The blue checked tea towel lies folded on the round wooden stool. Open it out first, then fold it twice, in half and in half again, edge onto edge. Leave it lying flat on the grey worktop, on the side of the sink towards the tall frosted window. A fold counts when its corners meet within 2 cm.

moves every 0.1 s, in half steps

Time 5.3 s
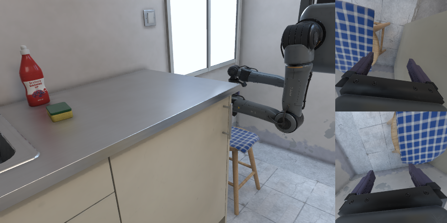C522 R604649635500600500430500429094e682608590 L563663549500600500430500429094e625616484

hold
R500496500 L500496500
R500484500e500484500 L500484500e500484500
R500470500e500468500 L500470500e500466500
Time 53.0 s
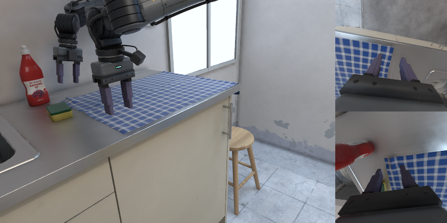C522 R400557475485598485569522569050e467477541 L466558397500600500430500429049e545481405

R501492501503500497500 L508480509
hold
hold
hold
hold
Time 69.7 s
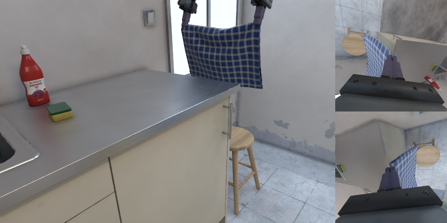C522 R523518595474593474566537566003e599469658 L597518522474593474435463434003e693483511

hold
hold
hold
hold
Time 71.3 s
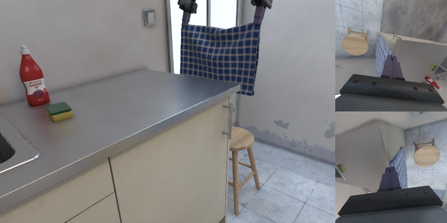C522 R523518595474593474566537566003e599469659 L597518523474593474435463434003e693483511

hold
hold
hold
hold
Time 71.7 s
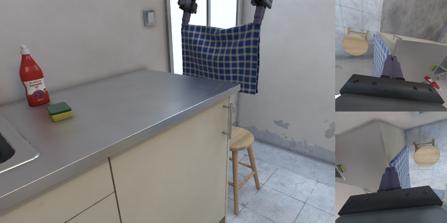C522 R523518595474593474566537566003e599469659 L597518523474593474435463434003e693483511

hold
hold
hold
hold
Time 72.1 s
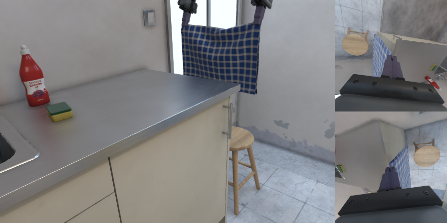C522 R523518595474593474566537566003e599469659 L597518523474593474435463434003e693483511

hold
hold
hold
hold
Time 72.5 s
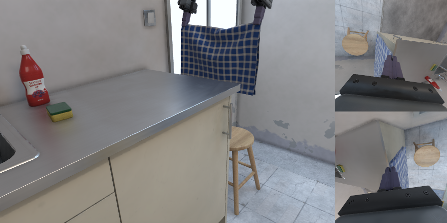C522 R523518595474593474566537566003e599469659 L597518523474593474435463434003e693483511

R514512514503500497500 L514512514503500497500
R529528530506500494500 L529528530506500494500
R546544547509500492500 L548542546509500492500
R554550556510500490500 L556550554510500490500
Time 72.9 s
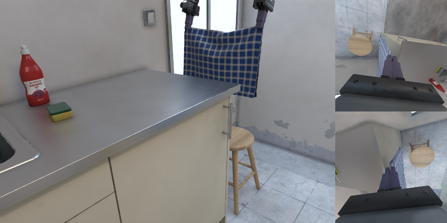C522 R527523599477594477567533567003e602472662 L601523527477594476434467433003e696482510

R560554562511500489500 L560556562511500489500
R561556563511500486500 L561556563513500487500
R563556564511500486500 L561556563513500487500
R561556563511500489500e539516529 L561556563513500487500
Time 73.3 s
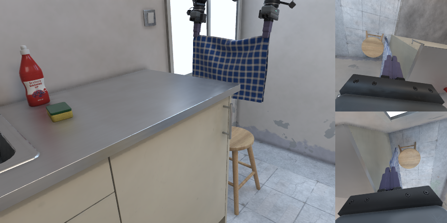C522 R542536615487598486569519569003e610475669 L616536542486598486432480430003e701480508

R561556563511500489500 L561556563513500487500
R561556563513500487500 L561556563513500487500
R559554560513500487500 L559552560511500489500
R553550554511500489500 L553548554511500489500
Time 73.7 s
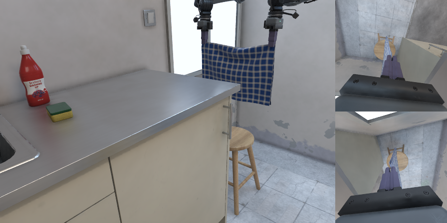C522 R556549629495600496571506571003e618478676 L630549556495600495430493428003e701480506

R542538543509500492500 L543538542509500492500
R529524530506500494500 L529524530507500496500
R515512513 L513512513
L504504504501500499500
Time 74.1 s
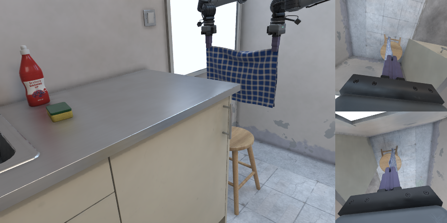C522 R563555635500600500571500571003e622478680 L636555563499600499430499428003e700480505

hold
hold
hold
hold
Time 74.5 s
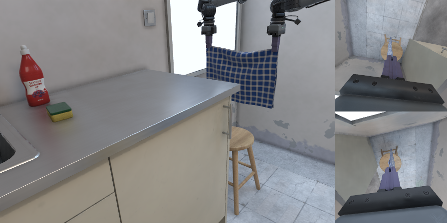C522 R563555635500600500571500571003e622478680 L636555563500600500430500428003e701480506

B501501500
B505503500
B510507500
B515510500
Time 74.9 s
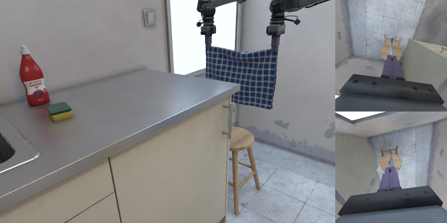C522 R561555634500600500571500571003e620478678 L635555561500600500430500428003e699480504

B520514500
B525517500
B530520500
B535523500
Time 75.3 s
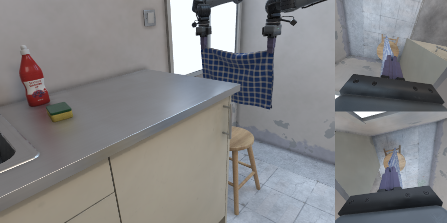C522 R552555625500600500571500571003e611478669 L626555552500600500430500428003e690480495

B538525500
B542528500
B545530500
B548532500
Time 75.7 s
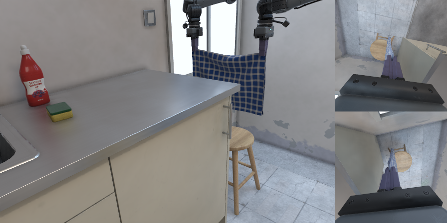C522 R536555609500600500571500571003e595478654 L610555537500600500430500428003e674480479

B551534500
B554536500
B556538500
B557539500
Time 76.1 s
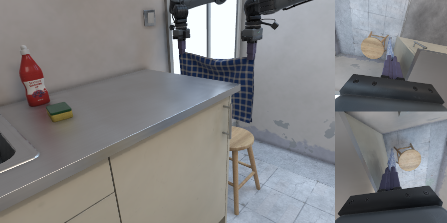C522 R515555589500600500571500571003e574478634 L589555517500600500430500428003e653480459

B558539500
B559539500
B560540500
B560540500
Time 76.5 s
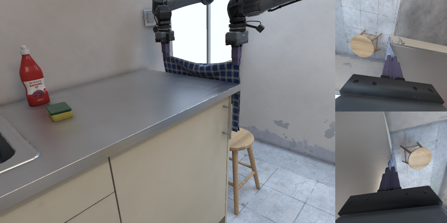C522 R493555567500600500571500571003e552478611 L566555494500600500430500428003e631480437

B559539500
B558539500
B556538500
B554536500
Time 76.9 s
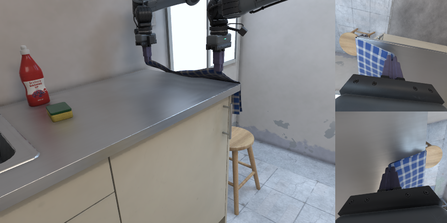C522 R470555545500600500571500571003e529478590 L544555472500600500430500428003e609480415

B553535500
B550533500
B547531500
B543529500
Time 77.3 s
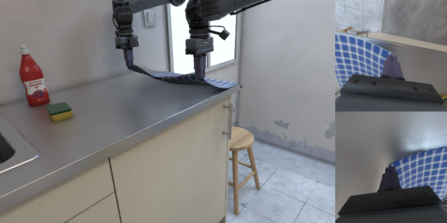C522 R451555526500600500571500571003e510478571 L525555454500600500430500428003e589480397

B540527500
B536524500
B531521500
B527518500
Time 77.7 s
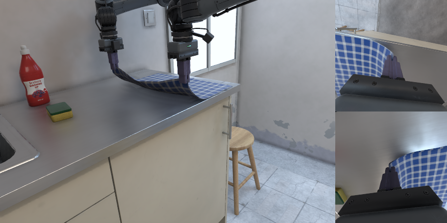C522 R437555512500600500571500571003e496478557 L510555440500600500430500428003e575480383

B522515500
B518512500
B513508500
B507505500
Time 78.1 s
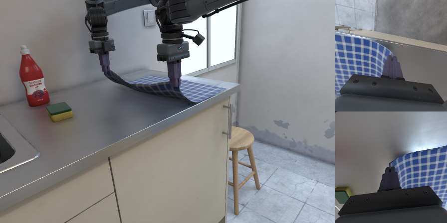C522 R430555505500600500571500571003e489478550 L503555433500600500430500428003e568480376

hold
hold
hold
hold
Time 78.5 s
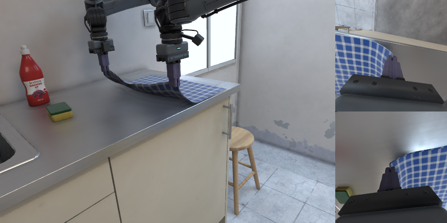C522 R430555505500600500571500571003e489478550 L503555433500600500430500428003e568480376

hold
hold
R490516490506500494500 L487514490506500494500
R479532479511500489500 L476530478511500489500
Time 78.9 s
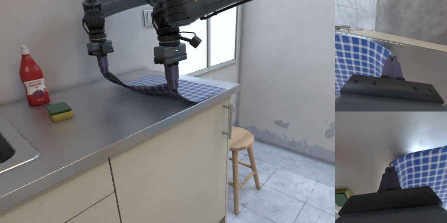C522 R428557504503600503571496571003e487478548 L501557431503600503430504428003e570480379

R471536470514500486500 L473538473514500486500
R471540470517500483500 L472542469516500485500
R469542469517500483500 L471544467517500483500
R469540469516500485500 L471540470517500483500
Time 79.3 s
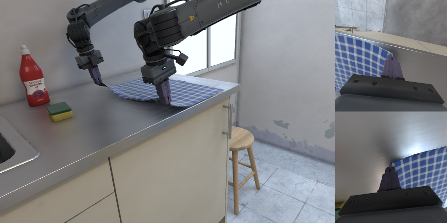C522 R421567497516598515569478569003e471473531 L495567424515598516432522430003e568484404

R475536474514500486500 L475534474514500486500
R482528481513500490500 L480526480509500489500
R492514491507500496500 L490516487504500493500
hold
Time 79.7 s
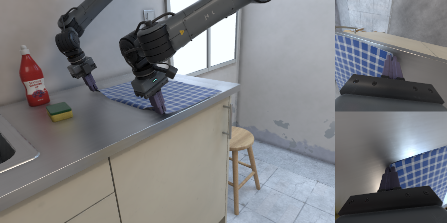C522 R418571493522595522567469567003e461464514 L492572421522595522434531432003e556486412

L501500501
R501502501
hold
hold
R500500500500500500525 L500500500500500500525
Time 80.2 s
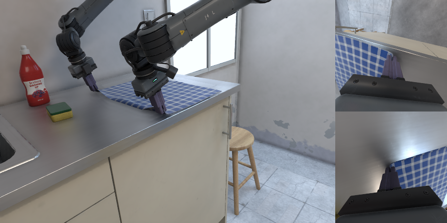C522 R418571493521595522567469567003e461464514 L492571421522595522434531432003e556486412

hold
R500500500
hold
hold
hold
